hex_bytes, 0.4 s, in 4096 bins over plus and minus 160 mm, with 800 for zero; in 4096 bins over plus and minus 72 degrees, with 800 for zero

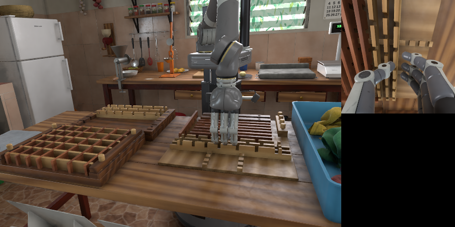R 167 341 773, 0 100 -1, -33 -1 -95, 15, tips 0 -20 176, 30 18 178, 0 18 178, -30 18 178. Base. Camera 418, -2 30 95, 100 6 0

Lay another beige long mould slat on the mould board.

7FF80B8F1800800800E7D800800800800800800800800800800800800800800800
